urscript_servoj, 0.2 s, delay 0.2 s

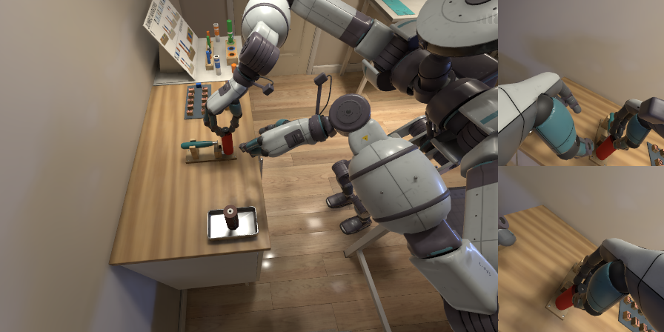R joints 152 42 -104 109 -106 74 -106, 784 -105 1011, -1 2 -100, 100 -7 -1, 18, tips 21 40 153, 34 75 155, 9 82 155. L joints 122 48 -68 129 48 -77 125, 727 22 1078, 35 -68 -65, -89 -46 0, 36, tips 21 -19 153, 21 -97 155, 9 -54 93. Torso joints 280. Base. Camera 856 422 1556, -15 -55 -82, -96 29 -2
servoj([2.6494, 0.7282, -1.8181, 1.8983, -1.8464, 1.2930, -1.8473]) # right
rq_move(216) # right
set_thumb([0.021, 0.040, 0.153]) # right
set_index([0.034, 0.075, 0.155]) # right
set_middle([0.009, 0.082, 0.155]) # right
servoj([2.1246, 0.8346, -1.1844, 2.2456, 0.8336, -1.3503, 2.1747]) # left
rq_move(178) # left
set_thumb([0.021, -0.019, 0.153]) # left
set_index([0.021, -0.097, 0.155]) # left
set_middle([0.009, -0.054, 0.093]) # left
set_torso([0.280])
set_base([0.000, 0.000, 0.0000])

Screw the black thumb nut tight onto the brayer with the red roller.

servoj([2.6732, 0.5384, -1.8662, 1.7871, -1.7755, 1.7080, -1.1638]) # right
rq_move(255) # right
set_thumb([0.025, 0.075, 0.138]) # right
set_index([0.031, 0.058, 0.147]) # right
set_middle([0.007, 0.058, 0.145]) # right
servoj([2.1256, 0.8323, -1.1850, 2.2467, 0.8322, -1.3533, 2.1764]) # left
rq_move(177) # left
set_index([0.021, -0.096, 0.155]) # left
set_middle([0.009, -0.054, 0.092]) # left
set_base([0.000, 0.000, 0.0005])
